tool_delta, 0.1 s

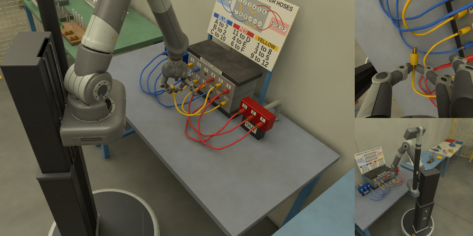R 27 871 1162, 0 99 17, 99 -3 16, 4, tips 0 -14 175, 30 95 176, 0 12 176, -30 96 176. Base. Camera 1026, 3 67 74, 100 -5 0

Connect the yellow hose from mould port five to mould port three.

R511518488495504516496t500525487i500500500m500464479r500500500 B500500500
